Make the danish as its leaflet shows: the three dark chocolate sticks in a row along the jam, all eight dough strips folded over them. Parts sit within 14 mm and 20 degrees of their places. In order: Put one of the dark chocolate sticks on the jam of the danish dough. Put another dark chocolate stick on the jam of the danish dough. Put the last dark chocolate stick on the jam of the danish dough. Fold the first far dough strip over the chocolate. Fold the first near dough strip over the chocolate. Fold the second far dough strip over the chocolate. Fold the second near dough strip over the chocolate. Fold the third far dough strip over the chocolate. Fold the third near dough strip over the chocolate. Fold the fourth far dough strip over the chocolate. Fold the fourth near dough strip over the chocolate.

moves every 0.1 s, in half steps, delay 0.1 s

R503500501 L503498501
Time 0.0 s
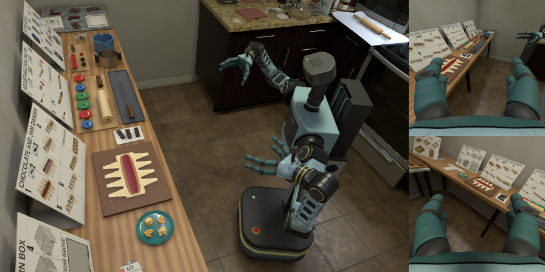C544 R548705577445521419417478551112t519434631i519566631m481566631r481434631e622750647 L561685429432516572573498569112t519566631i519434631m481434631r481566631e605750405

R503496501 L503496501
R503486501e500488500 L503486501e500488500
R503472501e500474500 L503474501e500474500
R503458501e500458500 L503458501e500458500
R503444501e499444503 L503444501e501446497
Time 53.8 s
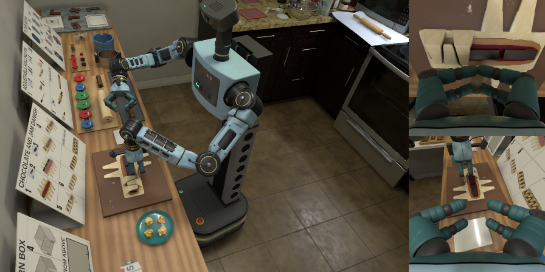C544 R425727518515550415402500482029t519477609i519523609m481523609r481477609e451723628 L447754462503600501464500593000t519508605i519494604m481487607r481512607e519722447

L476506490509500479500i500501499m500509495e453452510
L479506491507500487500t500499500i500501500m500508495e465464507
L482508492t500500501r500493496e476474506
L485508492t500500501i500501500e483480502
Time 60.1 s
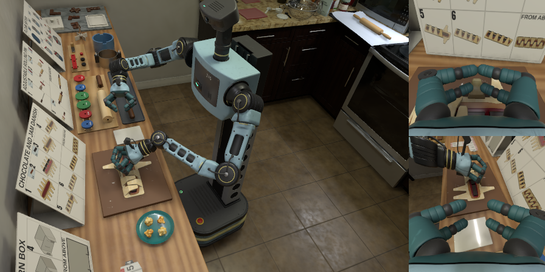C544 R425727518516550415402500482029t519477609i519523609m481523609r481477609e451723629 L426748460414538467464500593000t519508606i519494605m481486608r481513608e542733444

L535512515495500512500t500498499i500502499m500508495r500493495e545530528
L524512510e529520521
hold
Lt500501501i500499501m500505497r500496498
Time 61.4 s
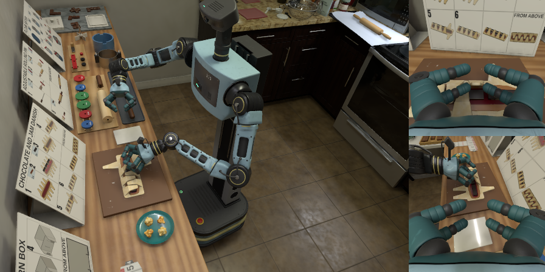C544 R424727518516550415402500482029t519477609i519523609m481523609r481477609e451723628 L436749464412535467464500593022t519519609i519482609m481481609r481519609e553739451

L591518571519500451500e500506509
L579544566516500455500e502510517
L557560551511500467500e508510519
L535564531507500480500e513508516
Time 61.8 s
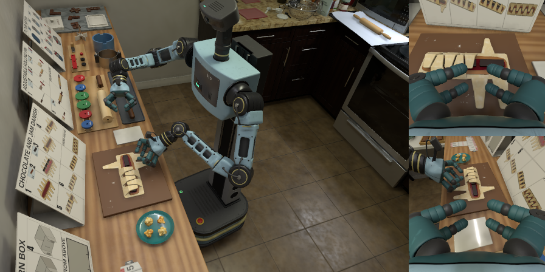C544 R425727518516550415402500482029t519477609i519523609m481523609r481477609e451723628 L449753475424558471464500593027t519522609i519479609m481478609r481522609e555740451

L519552515e512506509
L510534506
hold
hold
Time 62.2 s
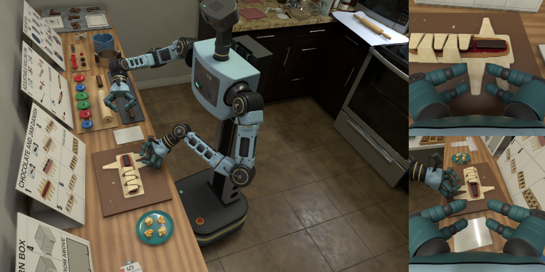C544 R425727518516550415402500482029t519477609i519523609m481523609r481477609e451723628 L453761477427563472464500593027t519522609i519479609m481478609r481522609e557741453

L503500501
hold
Lt500494500i500506500m500506500r500494500
L504500498t500495500i500503500m500504500r500496500
L505502497t500497498i500506497m500506497r500494497
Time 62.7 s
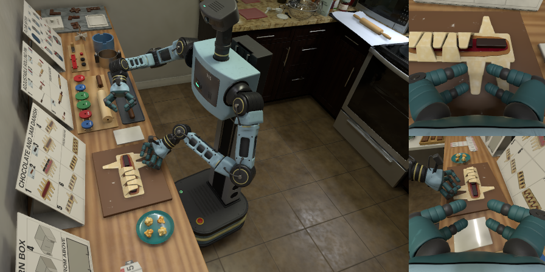C544 R425727518516550415402500482029t519477609i519523609m481523609r481477609e451723628 L453761477427563472464500593022t519519609i519481609m481480609r481520609e557741453

Lt500495500i500505500m500505500r500495500
hold
Li500504501m500499501r500497501
Lt500496501i500504501r500502501
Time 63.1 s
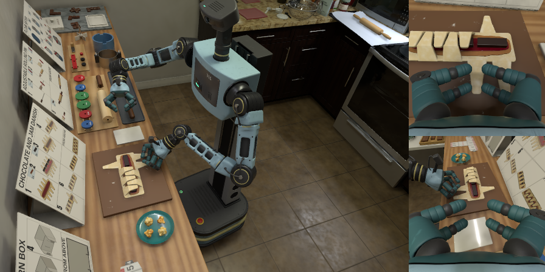C544 R425727518516550415402500482029t519477609i519523609m481523609r481477609e451723628 L453761477427563472464500593012t519514609i519486609m481484609r481515609e557741453

Lt500499499i500503498m500504498r500497498
L502498499t500496497i500507495m500510495r500492495
L502492499t500494494i500510491m500514491r500487491
L502488499500502500500t500495496i500507494m500511493r500490493
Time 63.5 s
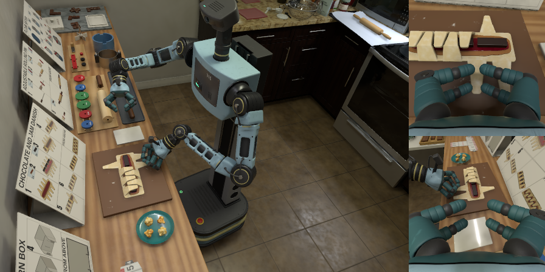C544 R424727518516550415402500482029t519477609i519523609m481523609r481477609e451723628 L453761477428563472464500593003t519510607i519491606m481486608r481514608e557741453

L500482500502500495500t500499499i500502499m500508495r500492495
L496478497505500488500
L491474496510500476500m500509494r500491494
L485474494513500466500t500499499i500501499r500490493
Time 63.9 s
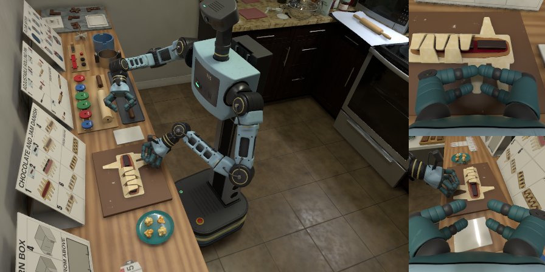C544 R425727518516550415402500482029t519477609i519523609m481523609r481477609e451723628 L453759477430566473464500593000t519508605i519494604m481486608r481514608e556741453

L482474492516500455500i500502499
L477478492519500447500e393486508
L475480491521500443500i500501499e385478510
L474484489523500442500r500491494
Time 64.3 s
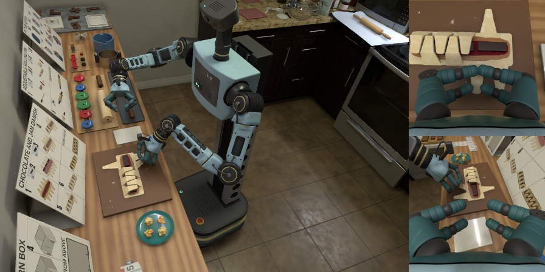C544 R425727518515550415402500482029t519477609i519523609m481523609r481477609e451723628 L450756476448583480464500593000t519508605i519495604m481487608r481513608e543740454

L474488489523500442500
L472492490522500445500e399456511
L472496490522502447500e408444502
L472498490519502451500e416436496
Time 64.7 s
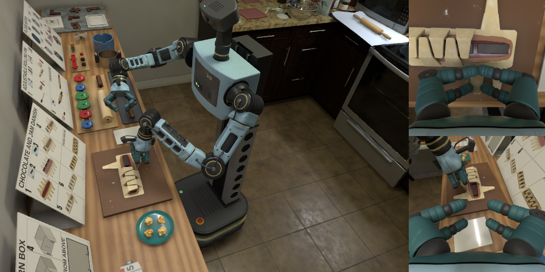C544 R425727518515550415402500482029t519477609i519523609m481523609r481477609e451723628 L447754474477597491464500593000t519508605i519495603m481487608r481513608e526736456

L474500489518500454500e422432494
L474502489516500457500m500510494e430432497
L474504489514498463500r500490494e436434500
L474506489512500468500i500501499e444438505
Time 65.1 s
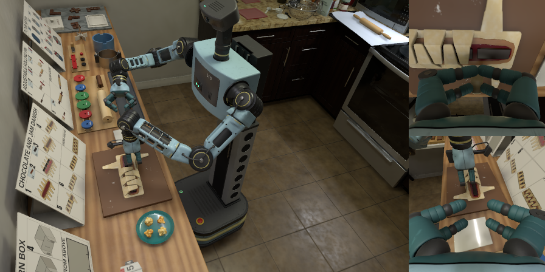C544 R425727518515550415402500482029t519477609i519523609m481523609r481477609e451723628 L443754473503600501465501594000t519508605i519495603m481486608r481513607e513725456

L476506490509498479500e455448506
L479506491507498487500e468460504
L482506492m500510493e479470502
L485506492e484476500
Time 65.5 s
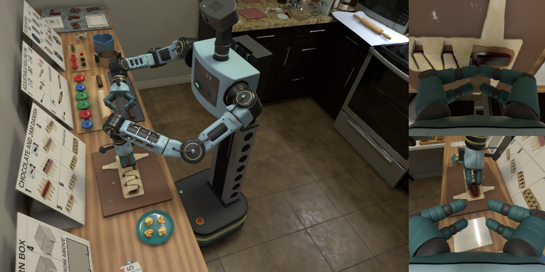C544 R424727518516550415402500482029t519477609i519523609m481523609r481477609e451723629 L439755472516598506465500594000t519508605i519495603m481486608r481513608e505716457

L490506494r500491494
hold
L499502498
hold
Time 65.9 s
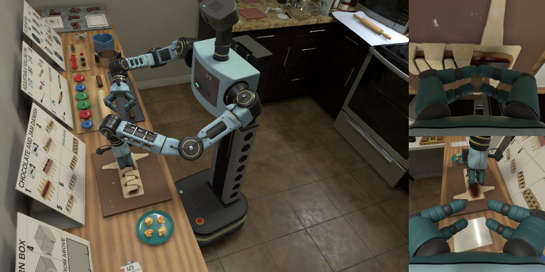C544 R424727518516550415402500482029t519477609i519523609m481523609r481477609e451723629 L437756471517598507465500594000t519508605i519495603m481486608r481513608e503713457

hold
L499504498i500501500m500509494
L494504497497500504500t500503501i500497502m500506496r500495496
L483496493493500517500t500509503i500490504m500498499r500502499
